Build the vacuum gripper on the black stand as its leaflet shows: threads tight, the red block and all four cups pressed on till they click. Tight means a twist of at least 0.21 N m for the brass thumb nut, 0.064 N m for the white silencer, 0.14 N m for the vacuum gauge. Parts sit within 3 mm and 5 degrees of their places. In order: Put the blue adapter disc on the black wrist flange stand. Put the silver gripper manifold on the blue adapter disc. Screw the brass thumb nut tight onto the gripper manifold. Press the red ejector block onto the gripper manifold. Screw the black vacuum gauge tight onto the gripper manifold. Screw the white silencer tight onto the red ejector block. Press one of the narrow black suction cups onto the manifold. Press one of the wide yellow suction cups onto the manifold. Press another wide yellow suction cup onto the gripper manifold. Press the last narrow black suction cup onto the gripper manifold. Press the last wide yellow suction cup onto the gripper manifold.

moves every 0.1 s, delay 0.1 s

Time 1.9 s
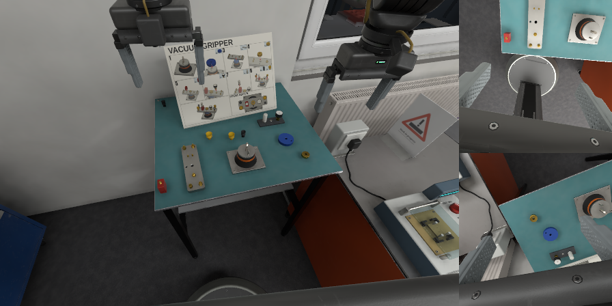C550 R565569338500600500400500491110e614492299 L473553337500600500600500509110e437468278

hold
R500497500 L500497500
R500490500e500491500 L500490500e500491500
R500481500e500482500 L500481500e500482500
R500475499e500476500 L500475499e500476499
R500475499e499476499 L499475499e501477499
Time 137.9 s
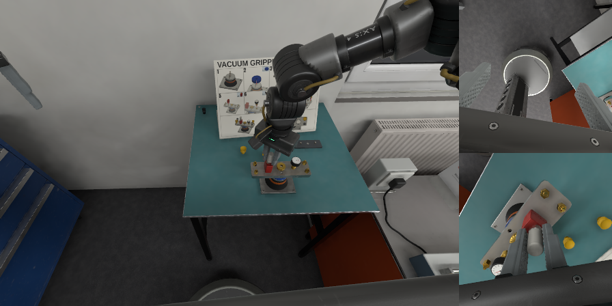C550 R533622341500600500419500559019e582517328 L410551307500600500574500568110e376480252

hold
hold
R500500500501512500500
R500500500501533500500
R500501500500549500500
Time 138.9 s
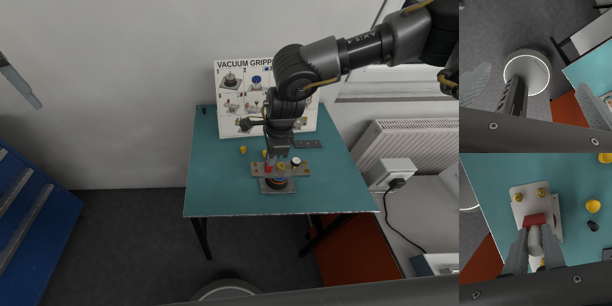C550 R533622341500600500514500599017e585523329 L410551307500600500574500568110e376479253

R500502500500556500500
R500502500500557500500
R500501500500557500500e503507501
R500501500500557500500
R500501500501557500500
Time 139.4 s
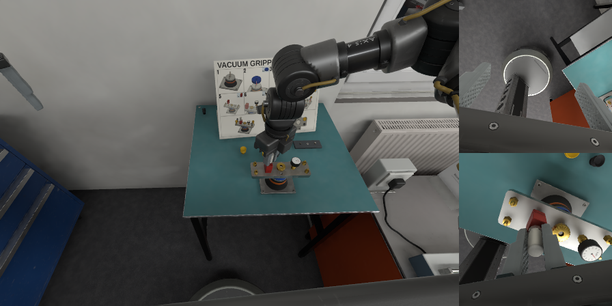C550 R533623341500600500585500553017e586526330 L410552307500600500574500567110e376480253

R500501500501557500500
R500501500500557500500e502507501
R500501500500556500500
R500501500500556500500e499498500
R500501500500556500500e498494499
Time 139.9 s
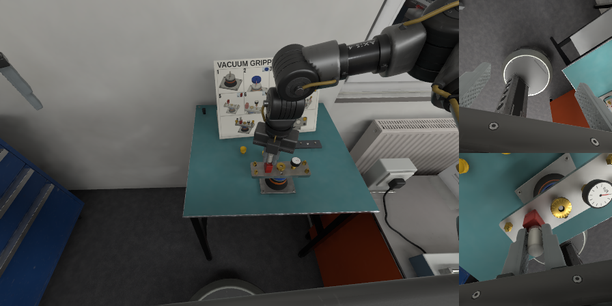C550 R533623341500600500591500458017e587530331 L410551307500600500574500568110e376480253

R500501500500545500500
R500501500500524500500
R500501500500507500500
hold
hold
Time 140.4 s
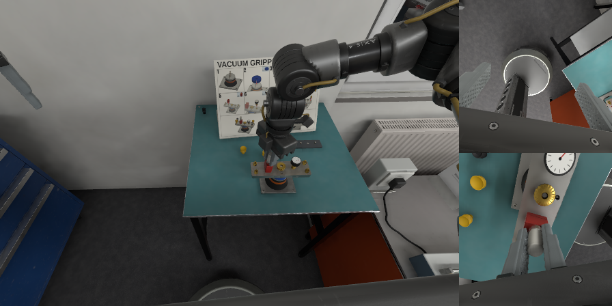C550 R533622341500600500551500414017e587528330 L410551307500600500574500568110e376480252

R500501500500499500496
R500501500500502500500
R500502500500518500500
R500502500500534500500
R500503500500540500505
R500503500500538500500e500499500
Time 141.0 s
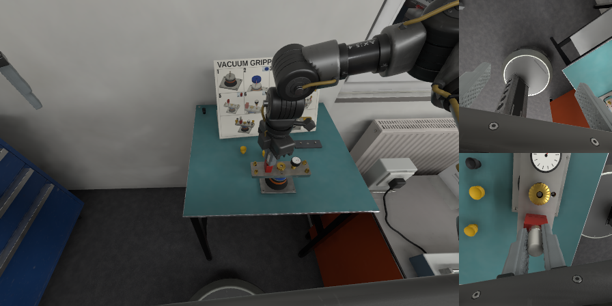C550 R533623341500600500522500403017e588530331 L410551307500600500574500568110e376480253

R500503500500531500500e497494500
R500503500500524500500
R500503500500514500500
hold
hold
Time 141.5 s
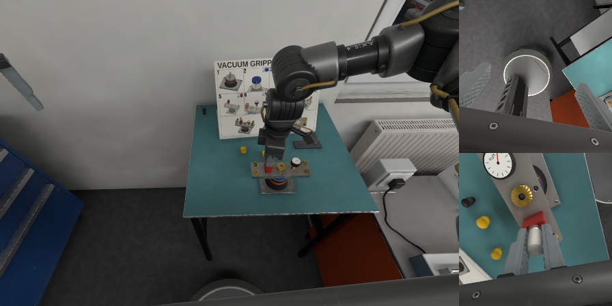C550 R533623342500600500481500402017e587530331 L410552307500600500574500567110e376480253

hold
hold
R501503500500503500500
R501503500500506500500e500500500
hold
hold
